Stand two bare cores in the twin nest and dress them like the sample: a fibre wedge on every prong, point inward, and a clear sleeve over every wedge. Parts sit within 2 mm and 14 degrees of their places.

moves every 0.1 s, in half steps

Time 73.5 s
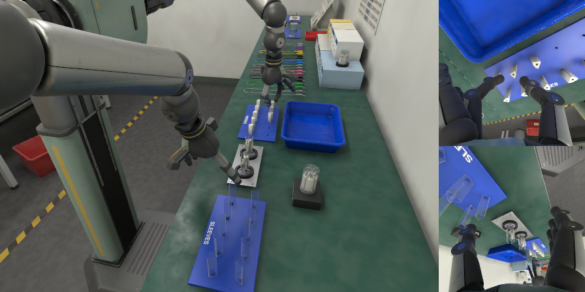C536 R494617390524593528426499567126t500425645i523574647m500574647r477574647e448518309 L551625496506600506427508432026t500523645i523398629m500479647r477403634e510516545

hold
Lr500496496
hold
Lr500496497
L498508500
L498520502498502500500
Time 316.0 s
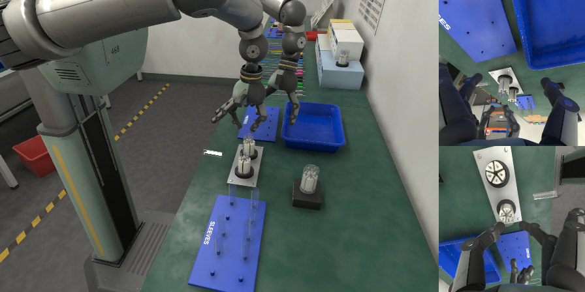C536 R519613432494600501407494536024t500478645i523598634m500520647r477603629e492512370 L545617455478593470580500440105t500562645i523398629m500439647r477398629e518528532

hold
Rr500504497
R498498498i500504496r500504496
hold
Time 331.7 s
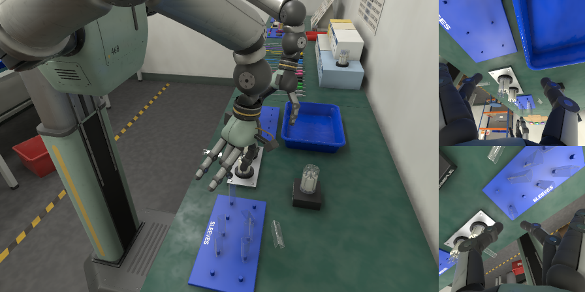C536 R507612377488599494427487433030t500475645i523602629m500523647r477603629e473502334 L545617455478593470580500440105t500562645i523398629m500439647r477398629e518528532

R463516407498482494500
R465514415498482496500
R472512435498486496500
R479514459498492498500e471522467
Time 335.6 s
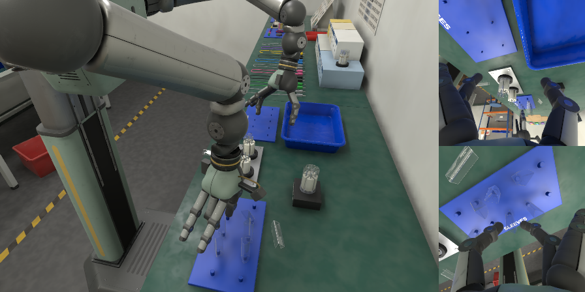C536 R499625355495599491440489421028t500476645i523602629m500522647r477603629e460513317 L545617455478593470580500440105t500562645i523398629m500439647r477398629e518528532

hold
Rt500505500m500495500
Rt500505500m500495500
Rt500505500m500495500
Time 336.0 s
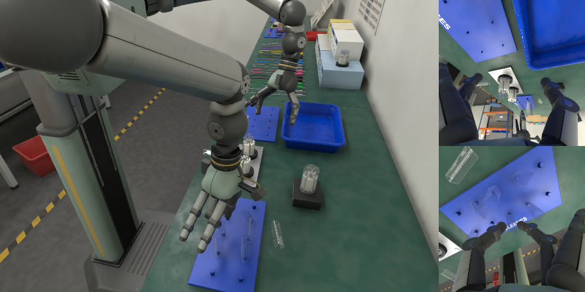C536 R499625355495599491440489421017t500482645i523602629m500516647r477603629e460513317 L545617455478593470580500440105t500562645i523398629m500439647r477398629e518528532

Rt500505500m500495500
Rt500501499m500497499
Rt500501499i500498501m500496498r500498502
Ri500497502r500497503
Ri500497502m500497499r500496503
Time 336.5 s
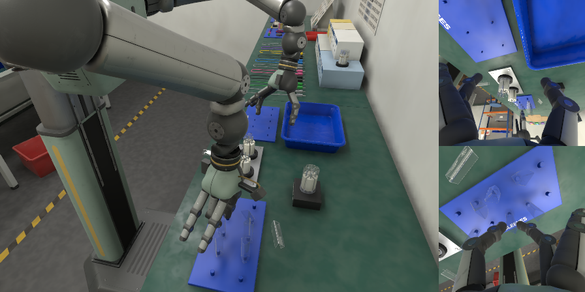C536 R499625355495599491440489421015t500482645i523600631m500515647r477602630e460513317 L545617455478593470580500440105t500562645i523398629m500439647r477398629e518528532

Rm500498499
hold
Ri500503497r500497503
hold
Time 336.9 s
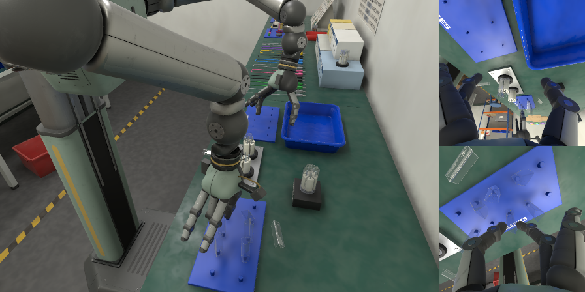C536 R499625355495599491440489421015t500482645i523594636m500515646r477598633e460513317 L545617455478593470580500440105t500562645i523398629m500439647r477398629e518528532

hold
Rr500501499
hold
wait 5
R498496500
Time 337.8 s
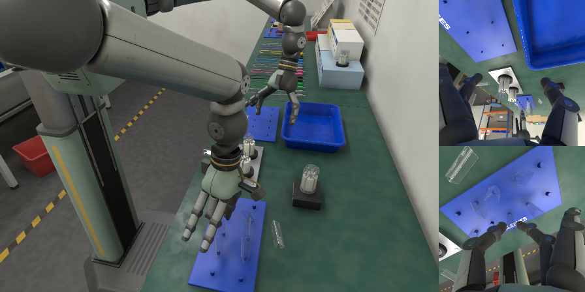C536 R499625355495599491440489421015t500482645i523594637m500515646r477596635e460513317 L545617455478593470580500440105t500562645i523398629m500439647r477398629e518528532

R498494500
R498492500
R498492500
R498494502
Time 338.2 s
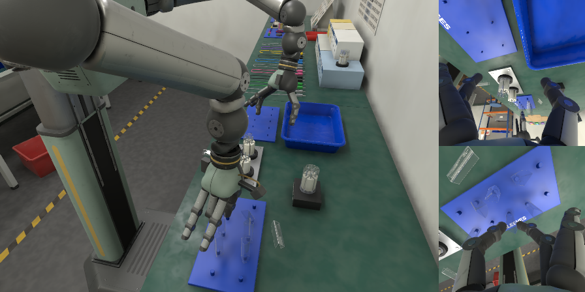C536 R499624354495599491440489421015t500482645i523594637m500515646r477596635e459513317 L545617455478593470580500440105t500562645i523398629m500439647r477398629e518528532

R500494502
R500496502
hold
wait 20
R498496500
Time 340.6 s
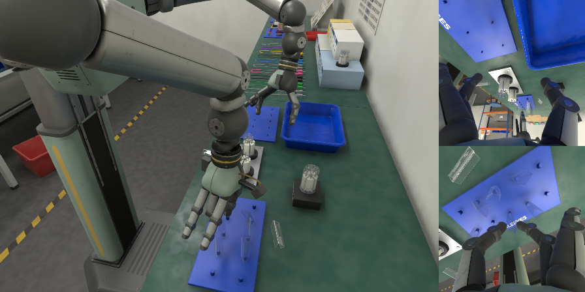C536 R499624355495599491440489421015t500482645i523594637m500515646r477596635e460512317 L545617455478593470580500440105t500562645i523398629m500439647r477398629e518528532

R498492500
R496490502
R496488502
R498486500
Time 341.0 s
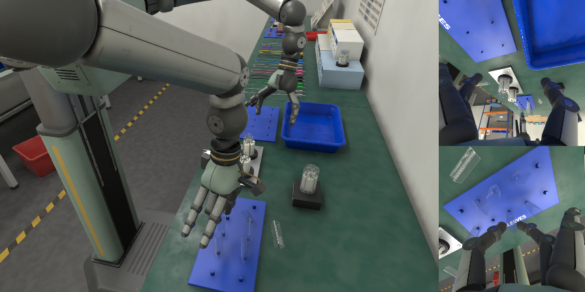C536 R499622355495599491440489421015t500482645i523594637m500515646r477596635e459512317 L545617455478593470580500440105t500562645i523398629m500439647r477398629e518528532

R498486500
R498486500
R498482500
R500480502
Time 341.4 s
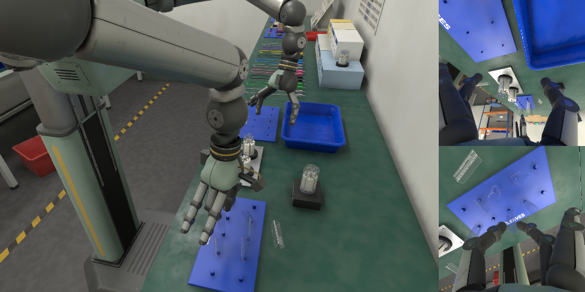C536 R499619355495599491440489421015t500482645i523594637m500515646r477596635e458510317 L545617455478593470580500440105t500562645i523398629m500439647r477398629e518528532

R500478502
R498472502
R498466502
R498464502
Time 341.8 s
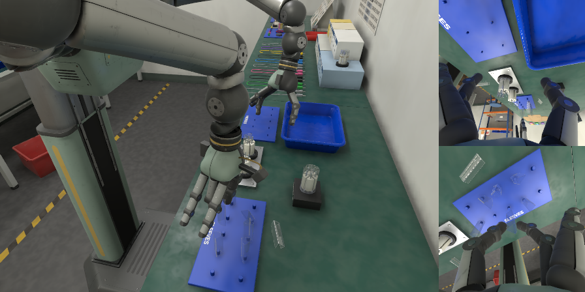C536 R499613355495599491439489421015t500482645i523594637m500515646r477596635e456507316 L545617455478593470580500440105t500562645i523398629m500439647r477398629e518528532

R498466502
R498468508
R501472516
R505476526502498502500e515482517
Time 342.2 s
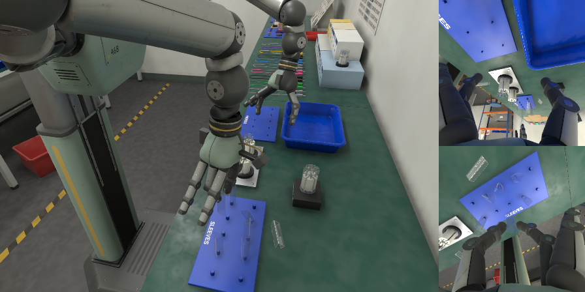C536 R499607356495599491439490421015t500482645i523594637m500515646r477596635e455504317 L545617454478593470580500440105t500562645i523398629m500439647r477398629e518528532

R507480534
R510486544502498500500
R512492550504498500500
R514496554504498502500
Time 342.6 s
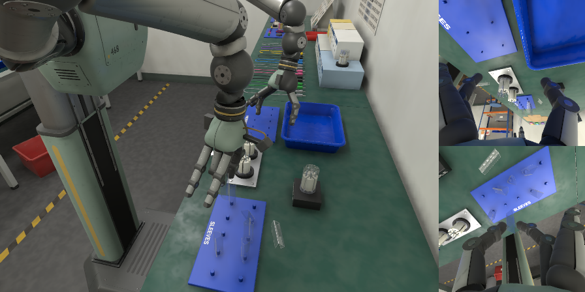C536 R502603366494600493441491420015t500482645i523594637m500515646r477596635e460501322 L545617455478593470580500440105t500562645i523398629m500439647r477398629e518528532

R516498553504498502500
R518498555504498500500
R516500555504498500500
R514500556504498500500
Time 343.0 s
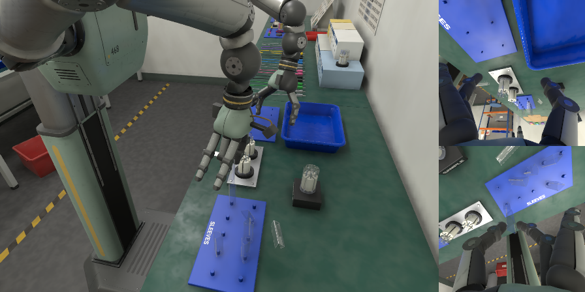C536 R505603376493600495442492419015t500482645i523594637m500515646r477596635e468502329 L545617455478593470580500440105t500562645i523398629m500439647r477398629e518528532

R514500552506498500500e529498533
R512500554
R512498556504498500500
R512500556504498502500
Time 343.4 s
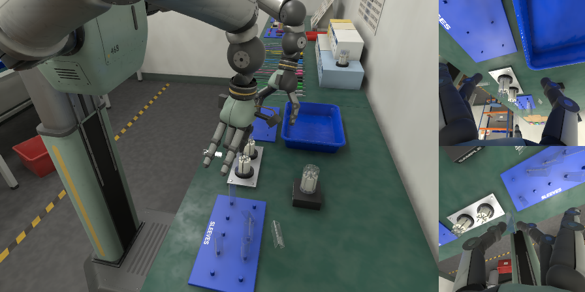C536 R509604390493600498443495418015t500482645i523594637m500515646r477596635e474501336 L545617455478593470580500440105t500562645i523398629m500439647r477398629e518527532

R514500556504498502500
R516500555504498500500
R516498553506498500500
R514498556506496500500
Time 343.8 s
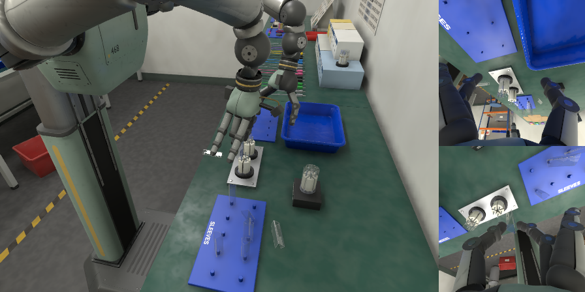C536 R513604402492600501445497417015t500482645i523594637m500515646r477596635e480503344 L545617455478593470580500440105t500562645i523398629m500439647r477398629e518527532

R514496558
R514498554504498500500
R514498552
R514496548504498500500
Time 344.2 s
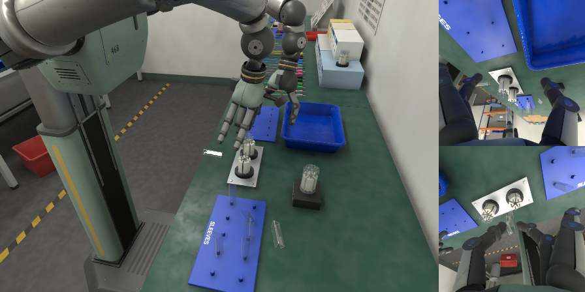C536 R516604414491600504446499416015t500482645i523594637m500515646r477596635e485504353 L545617455478593470580500440105t500562645i523398629m500439647r477398629e518527532

R513496542504498500500
R511500538504498500500
R509502532
R507504524
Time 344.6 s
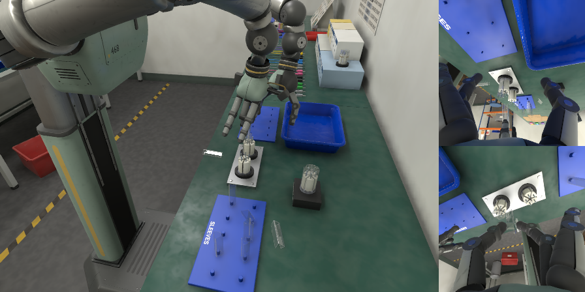C536 R519604422491599506447500415015t500482645i523594637m500515646r477596635e488506360 L545617455478593470580500440105t500562645i523398629m500439647r477398629e518527532

R505506516502500500500
R500506510
R500504506
hold
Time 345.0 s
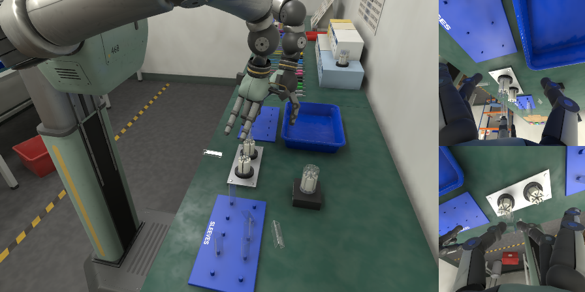C536 R520605426491599507448501415015t500482645i523594637m500515646r477596635e489507362 L545617455478593470580500440105t500562645i523398629m500439647r477398629e518527532

hold
hold
hold
hold
hold
hold
R496498498
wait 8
R496502498
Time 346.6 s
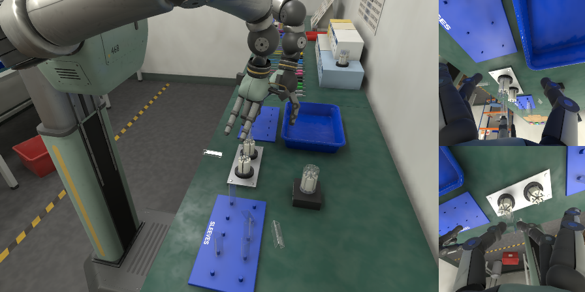C536 R520605426491599507448501415015t500482645i523594637m500515646r477596635e489507362 L545617455478593470580500440105t500562645i523398629m500439647r477398629e518527532

R496504498500500502500
R498506498
R498506500
R498506500
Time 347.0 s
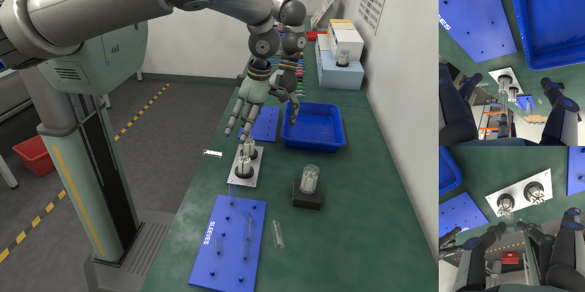C536 R520607426490599507448500415015t500482645i523594637m500515646r477596635e489508363 L545617455478593470580500440105t500562645i523398629m500439647r477398629e518527532

R496506498
R496506498
R498506498
R498506498
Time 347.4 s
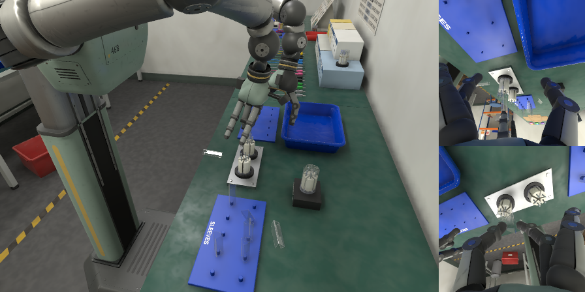C536 R520609426490599507448500415015t500482645i523594637m500515646r477596635e490509363 L545617455478593470580500440105t500562645i523398629m500439647r477398629e518527532

R498506500
R496506500
R496508500
R496506498
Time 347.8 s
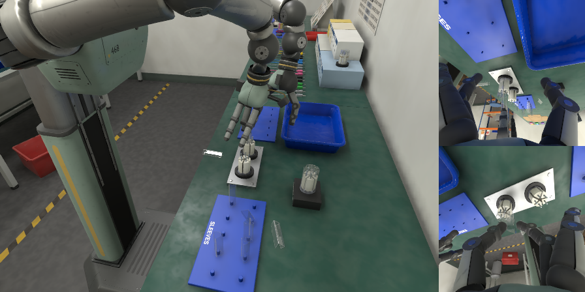C536 R520610426490599507448500415015t500482645i523594637m500515646r477596635e490510363 L545617455478593470580500440105t500562645i523398629m500439647r477398629e518527532

R496504498
hold
hold
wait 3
R500500498502500500500
